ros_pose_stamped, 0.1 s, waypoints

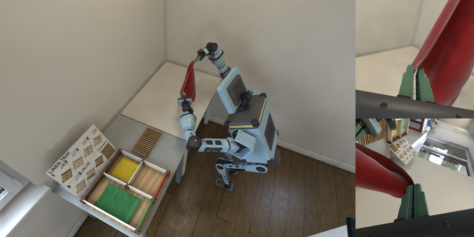R 621 -109 1323, 33 91 -24, -43 38 82, 2. L 655 9 1053, 61 -78 -11, -79 -62 0, 6. Base. Camera 183 1139 2191, 26 -59 -77, -89 -45 4
right_pose: {position: {x: 0.6214, y: -0.1089, z: 1.3227}, orientation: {x: -0.082, y: 0.784, z: 0.553, w: 0.271}}
right_gripper: {position: 0.0016}
left_pose: {position: {x: 0.6546, y: 0.0092, z: 1.0526}, orientation: {x: 0.669, y: -0.326, z: 0.600, w: 0.293}}
left_gripper: {position: 0.0064}
base: {forward: 0.0000, left: 0.0000, turn_left: 0.000}

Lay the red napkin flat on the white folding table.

right_pose: {position: {x: 0.6214, y: -0.1088, z: 1.3227}, orientation: {x: -0.082, y: 0.783, z: 0.553, w: 0.271}}
right_gripper: {position: 0.0000}
left_pose: {position: {x: 0.6542, y: 0.0093, z: 1.0530}, orientation: {x: 0.669, y: -0.326, z: 0.601, w: 0.293}}
left_gripper: {position: 0.0014}
base: {forward: -0.0003, left: 0.0000, turn_left: 0.000}
